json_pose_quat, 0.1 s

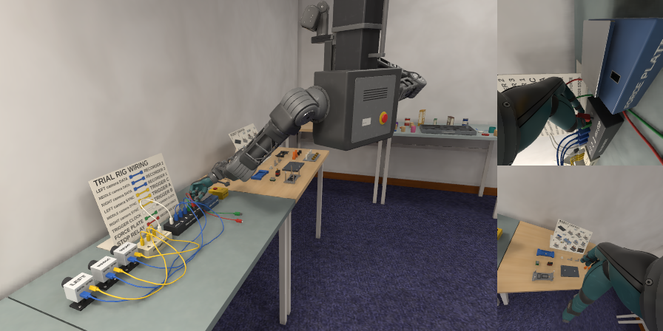R 399 -352 553, 0 0 -100, 100 0 0, 96, tips 15 -12 123, 21 106 124, 4 106 125, -13 107 122. L 566 425 70, -44 70 -57, -87 -48 8, 1, tips 11 -35 124, 17 -57 126, 6 -45 62, -10 -43 56. Base. Camera -694 1004 681, 77 -56 -30, -60 -80 -4
{"right": {"position": [0.399, -0.352, 0.553], "rotation": [0.000, -0.707, -0.707, 0.000], "gripper": 0.096, "thumb": [0.015, -0.012, 0.123], "index": [0.021, 0.106, 0.124], "middle": [0.004, 0.106, 0.125], "ring": [-0.013, 0.107, 0.122]}, "left": {"position": [0.566, 0.425, 0.070], "rotation": [0.205, -0.753, 0.465, 0.418], "gripper": 0.001, "thumb": [0.011, -0.035, 0.124], "index": [0.017, -0.057, 0.126], "middle": [0.006, -0.045, 0.062], "ring": [-0.010, -0.043, 0.056]}, "base": [0.000, 0.000, 0.000]}

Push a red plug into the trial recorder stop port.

{"right": {"position": [0.399, -0.352, 0.552]}, "left": {"position": [0.567, 0.424, 0.073], "gripper": 0.000, "thumb": [0.015, -0.044, 0.122], "index": [0.018, -0.047, 0.123], "ring": [-0.010, -0.042, 0.056]}}
